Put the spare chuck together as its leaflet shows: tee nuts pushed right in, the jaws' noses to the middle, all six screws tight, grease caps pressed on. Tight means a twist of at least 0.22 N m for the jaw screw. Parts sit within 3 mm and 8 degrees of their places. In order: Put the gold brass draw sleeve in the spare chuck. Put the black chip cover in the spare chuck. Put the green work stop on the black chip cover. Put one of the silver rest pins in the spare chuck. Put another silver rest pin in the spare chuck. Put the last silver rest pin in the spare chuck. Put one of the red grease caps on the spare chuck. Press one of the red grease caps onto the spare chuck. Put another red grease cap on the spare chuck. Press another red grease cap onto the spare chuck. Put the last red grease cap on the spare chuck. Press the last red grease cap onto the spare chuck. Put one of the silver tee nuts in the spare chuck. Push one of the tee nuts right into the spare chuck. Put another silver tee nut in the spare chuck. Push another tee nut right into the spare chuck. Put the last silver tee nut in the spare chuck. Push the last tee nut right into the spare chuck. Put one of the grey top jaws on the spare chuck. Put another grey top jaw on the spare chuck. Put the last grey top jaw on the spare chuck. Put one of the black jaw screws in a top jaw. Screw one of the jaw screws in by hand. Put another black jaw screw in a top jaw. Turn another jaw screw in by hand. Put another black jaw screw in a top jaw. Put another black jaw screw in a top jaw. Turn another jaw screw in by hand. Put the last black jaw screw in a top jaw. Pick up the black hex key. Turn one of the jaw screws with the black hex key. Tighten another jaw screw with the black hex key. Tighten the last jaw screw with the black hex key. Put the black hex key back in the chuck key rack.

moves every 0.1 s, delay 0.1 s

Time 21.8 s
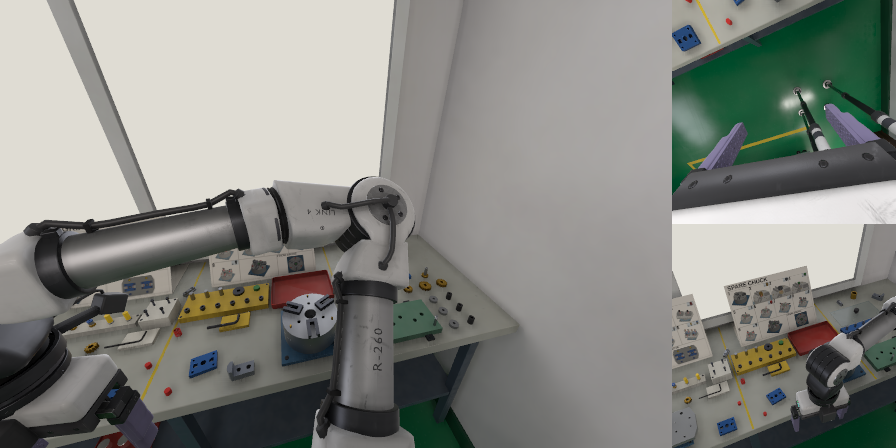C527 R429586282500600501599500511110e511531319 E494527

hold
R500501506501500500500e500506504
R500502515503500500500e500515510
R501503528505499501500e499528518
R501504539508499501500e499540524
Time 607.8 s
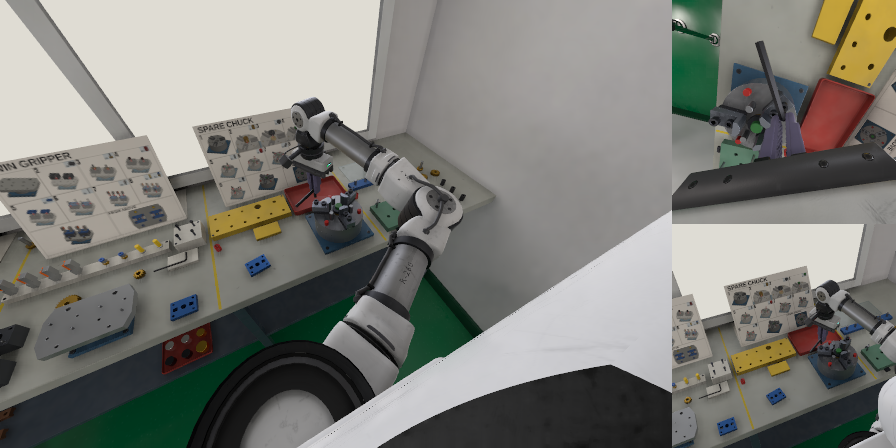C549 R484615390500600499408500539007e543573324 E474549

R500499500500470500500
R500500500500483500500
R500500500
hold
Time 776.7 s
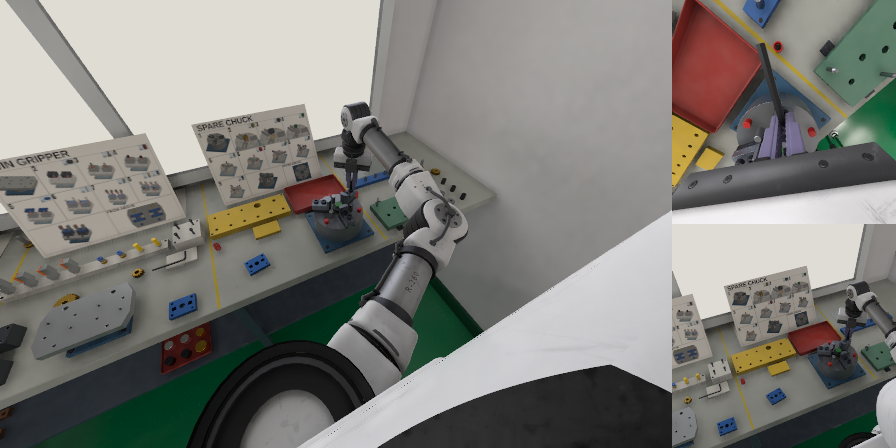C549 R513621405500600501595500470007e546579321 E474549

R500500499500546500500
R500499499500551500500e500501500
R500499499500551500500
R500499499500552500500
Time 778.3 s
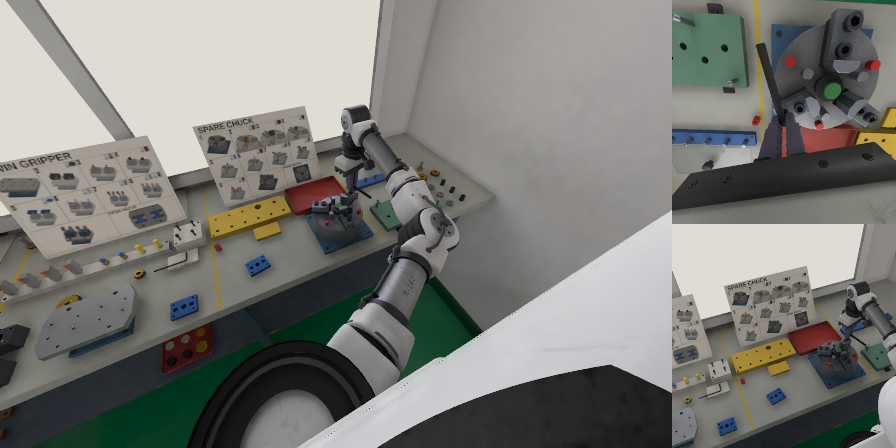C549 R514624403501600500425500434007e545586322 E474549

R500497500500491500500
R500496500500493500500
R500495500
R500494500
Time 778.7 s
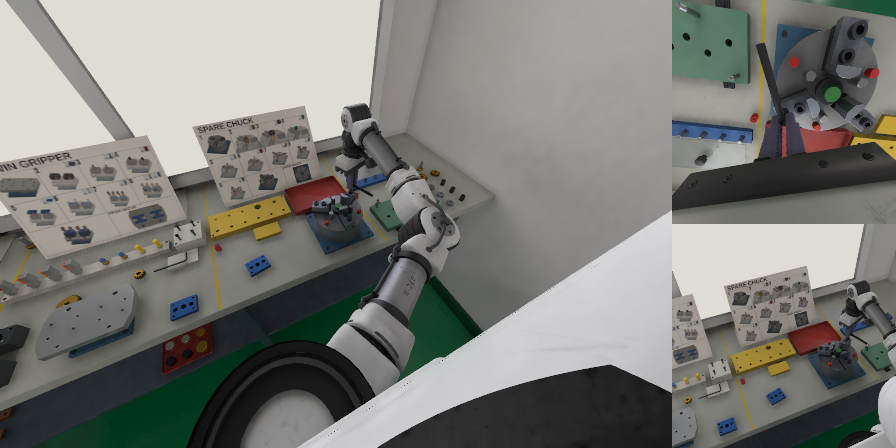C549 R514622403501600500431500428007e545586322 E474549

R500495500
hold
hold
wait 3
R500502500
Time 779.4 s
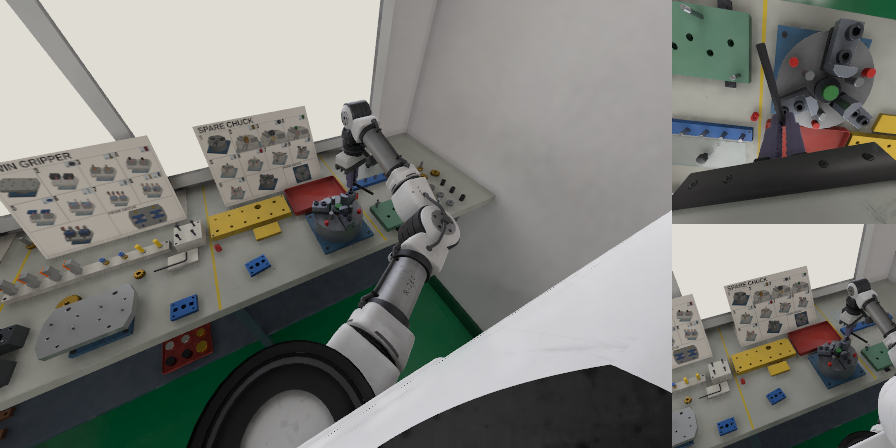C549 R514621403501600500431500428007e545585322 E474549

hold
hold
hold
R500500500500490500500
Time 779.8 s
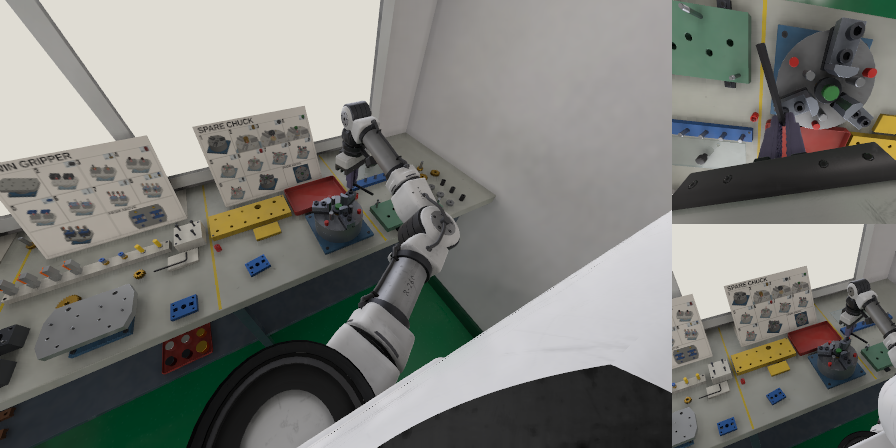C549 R514622403501600500431500428007e545585322 E474549

R500500500500478500500
R500500500500464500500e502495499
R500500500500454500500
R500500500500450500500
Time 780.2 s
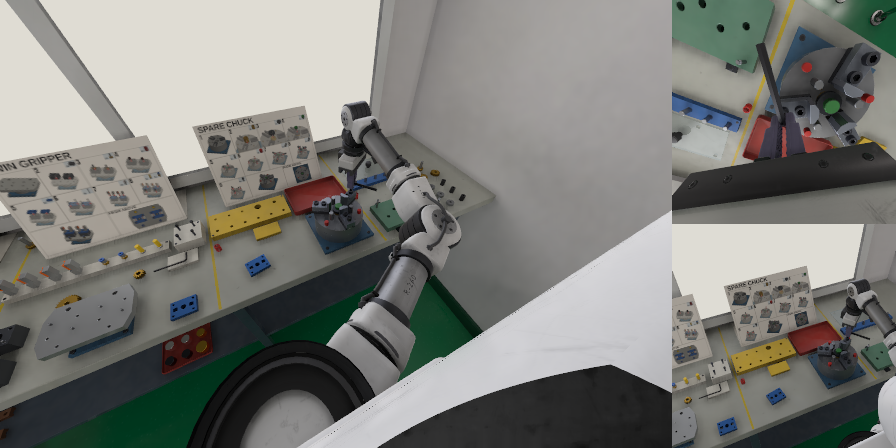C549 R514622404501600500472500404007e545584322 E474549

R500500500500449500500e501494499
R500500500500449500500
R500499500500449500500
R500500499500449500500e501496499
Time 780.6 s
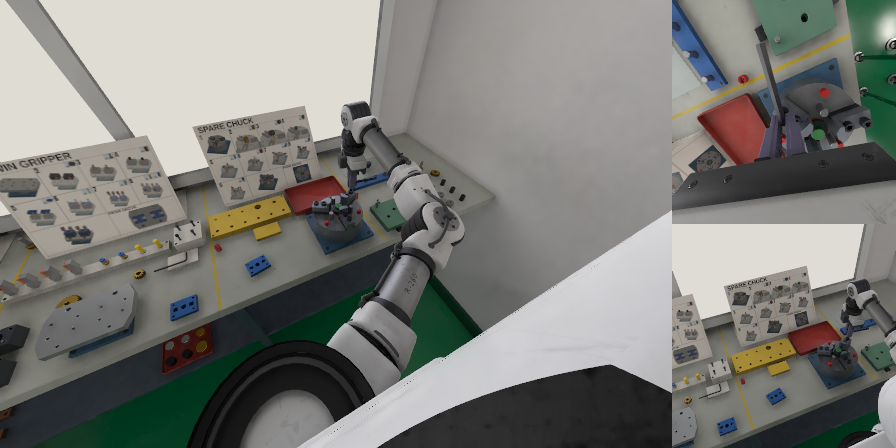C549 R514622404500600501544500410007e545582322 E474549

R500500500500449500500
R500500500500449500500
R500500500500449500500e501495500
R500500500500448500500
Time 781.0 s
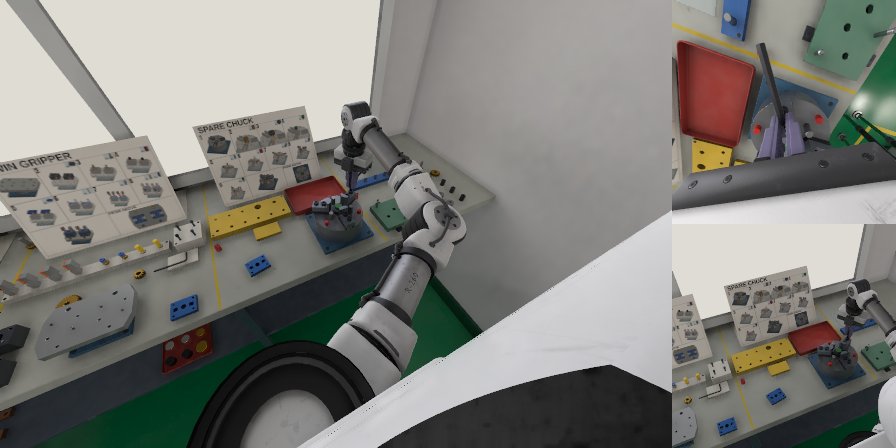C549 R513622404500600501593500464007e546580321 E474549

R501499500500448500500
R500499500500449500500e500496500
R500500500500449500500
R500500500500449500500e501495499
